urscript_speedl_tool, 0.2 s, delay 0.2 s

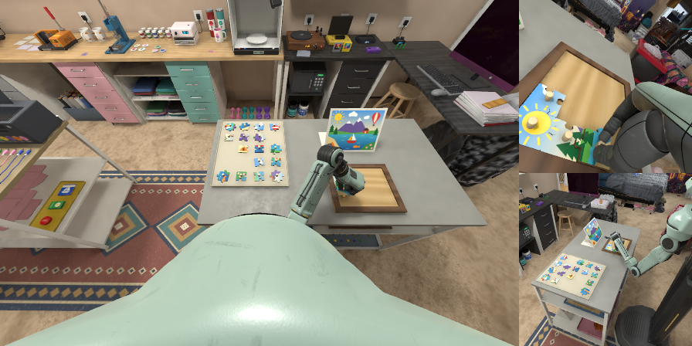R 379 707 369, 5 100 0, 97 -5 -24, 0, tips 20 45 148, 21 70 150, 8 54 76, -14 52 67. Base. Head 0 57. Camera 755, -1 84 54, 100 1 0

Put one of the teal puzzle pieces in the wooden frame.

speedl(in_tool([0.000, 0.000, 0.006, 0.00, 0.00, 0.00]), a=5)
rq_move(254)
set_thumb([0.000, 0.000, 0.000])
set_index([0.000, 0.000, 0.000])
set_middle([0.000, 0.000, 0.000])
set_ring([0.000, 0.000, 0.000])
set_base([0.000, 0.000, 0.00])
set_head([0.00, 0.00])
